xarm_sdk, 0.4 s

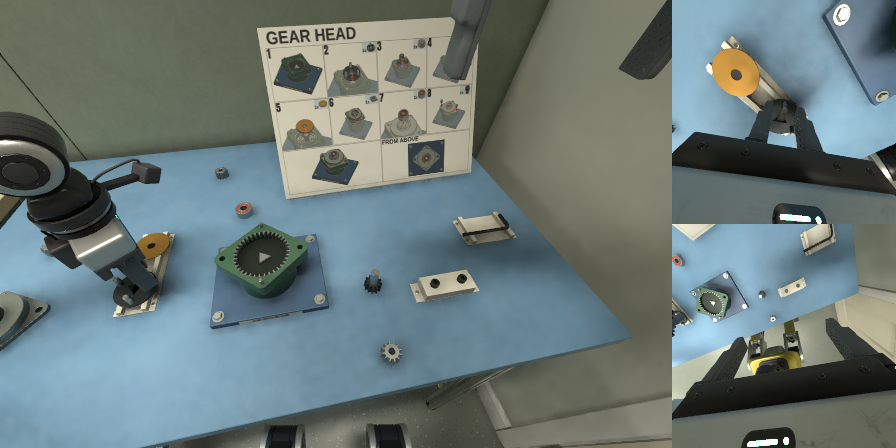R 311 -140 333, 0 0 -100, 0 -100 0, 110. L 333 289 37, 0 1 -100, -71 -71 0, 30. Base. Camera 118 -1 390, 66 0 -75, -1 -100 0
right.set_servo_cartesian([310.8, -140.4, 333.1, -180.0, 0.0, 0.0])
right.set_gripper_position(850)
left.set_servo_cartesian([333.5, 289.0, 37.2, -179.7, 0.1, -44.8])
left.set_gripper_position(231)
base.move(0.0, 0.0, 0.0)

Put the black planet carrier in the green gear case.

left.set_servo_cartesian([333.8, 289.1, 34.4, -179.7, 0.1, -44.9])
base.move(-0.2, 0.0, 0.0)
